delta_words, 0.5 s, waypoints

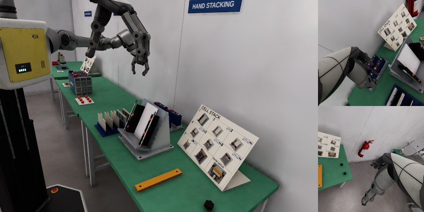R -90 57 428, 0 100 0, 97 0 -24, 104, tips 9 -10 133, 25 112 135, 7 113 135, -11 113 131. L -111 268 1214, -8 100 -1, -99 -8 -10, 44, tips 14 -21 134, 25 -83 135, 6 -79 135, -11 -79 131. Base. Camera 682, 3 38 93, 100 -7 0

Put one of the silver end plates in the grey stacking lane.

R right 0 tipaway 0 L left 37 down 120 away 34 ccw 12 close 17t501495500i500510500m500507500r500508500 B500500500
